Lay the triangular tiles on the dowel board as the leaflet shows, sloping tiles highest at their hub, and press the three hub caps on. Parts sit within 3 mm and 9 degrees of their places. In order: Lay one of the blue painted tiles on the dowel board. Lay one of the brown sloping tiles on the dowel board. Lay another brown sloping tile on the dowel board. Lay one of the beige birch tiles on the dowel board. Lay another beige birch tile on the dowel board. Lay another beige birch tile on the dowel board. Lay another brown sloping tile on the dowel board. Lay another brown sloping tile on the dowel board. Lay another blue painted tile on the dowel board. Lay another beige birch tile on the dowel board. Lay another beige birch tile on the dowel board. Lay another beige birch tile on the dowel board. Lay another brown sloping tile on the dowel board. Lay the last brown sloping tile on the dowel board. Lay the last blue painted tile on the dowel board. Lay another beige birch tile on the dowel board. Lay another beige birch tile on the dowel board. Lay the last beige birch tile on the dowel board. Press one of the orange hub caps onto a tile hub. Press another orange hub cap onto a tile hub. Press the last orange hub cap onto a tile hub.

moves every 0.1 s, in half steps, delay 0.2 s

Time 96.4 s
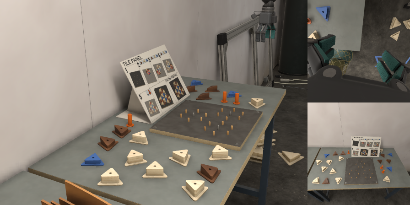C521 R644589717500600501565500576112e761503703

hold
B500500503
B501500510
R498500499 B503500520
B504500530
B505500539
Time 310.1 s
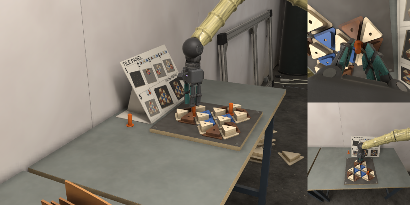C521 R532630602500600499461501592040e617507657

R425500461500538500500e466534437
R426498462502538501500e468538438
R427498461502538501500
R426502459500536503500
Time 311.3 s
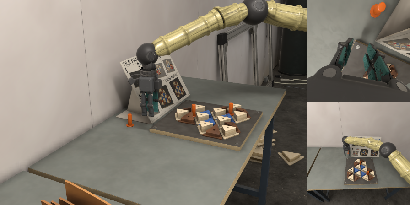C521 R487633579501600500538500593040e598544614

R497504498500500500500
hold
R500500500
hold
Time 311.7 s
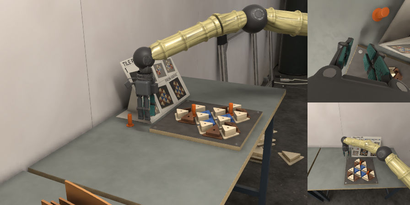C521 R486635578501600500539500592040e597548612

B508500497
B521500493
B532500489
B539500486
B539499485
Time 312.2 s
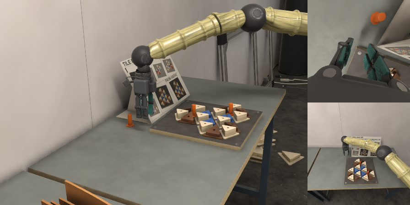C521 R478634581500600500541500591040e590548614

B532499488
B521500494
R505496496
hold
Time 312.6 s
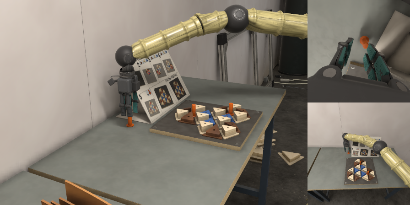C521 R464635590501600499544500590040e578548618

hold
hold
hold
hold
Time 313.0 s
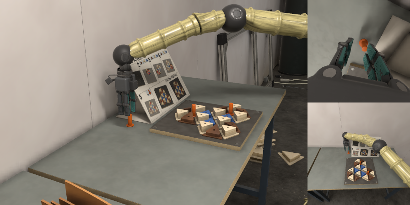C521 R464635590500600500544500590040e578548618

hold
hold
hold
R505500513507500497500
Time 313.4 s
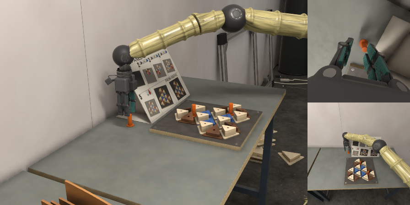C521 R465635590500600500544500590040e578548618

R510500524511500495500
R509510519508500496500
R506524509
R503532502
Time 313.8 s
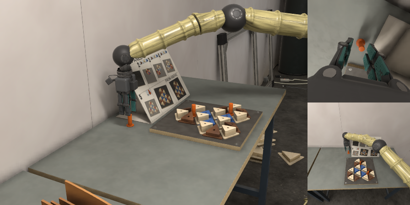C521 R466635593502600504544495590040e578548618

R502528501
R501520498
R500512500
hold
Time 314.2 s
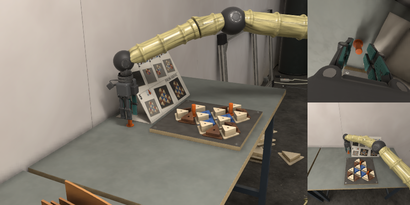C521 R466641594503600505544494590040e577552618

hold
R501500498502500501460
hold
R501498498500500500500
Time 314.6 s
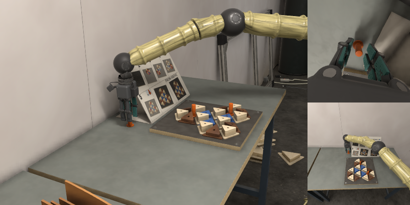C521 R466643594503600506544494590038e577552618

hold
hold
R500500500
hold
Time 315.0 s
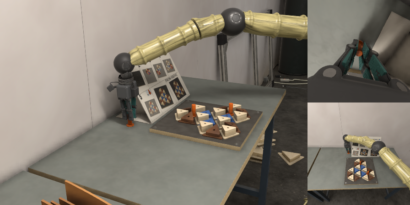C521 R466642594503600505544494590014e577552618

hold
R501474498
R505446496
R523422489
R543418477
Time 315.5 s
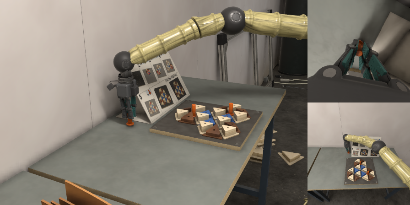C521 R467635593503600506544494590014e578547618

R563430466e532388520
R582454458498500499500e535392523
R592474457496500499500e539400525
R598486459494500501500
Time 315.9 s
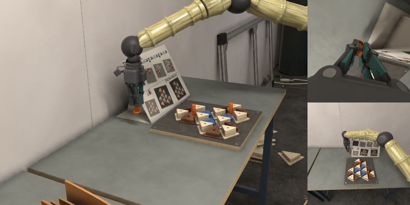C521 R480623587502600505544494590014e584523622

R601494461494500501500
R602498464494500501500
R602500467496500499500e538436515
R602498470496500499500
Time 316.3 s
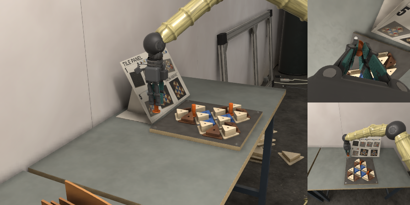C521 R501622579499600502544499590014e594504625

R605498474
R605498477
R606500479e540450496
R605502484e540452496
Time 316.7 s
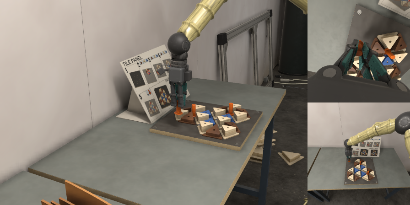C521 R527621572499600500544501590014e603490625

R604506488e537456492
R603512490e534462487
R592526492e524474483
R574536496e511488481
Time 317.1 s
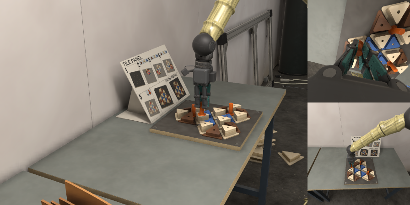C521 R547623570499600500544501590014e612479623

R546538498
R520532499
R507520497
hold
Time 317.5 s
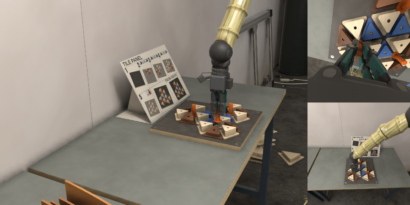C521 R558631570500600500544500590014e613479619

hold
hold
hold
R500500500
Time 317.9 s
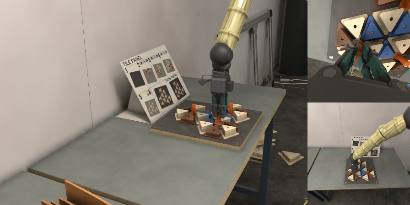C521 R558632569500600500544500590014e612479618

hold
R499500502
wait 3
R503502500
R504506501501500498500
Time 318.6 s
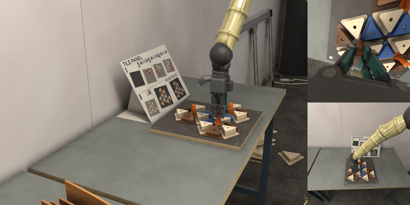C521 R557632570500600500544500590014e612479619

R503512500
R501518498
R500522500
R500522500
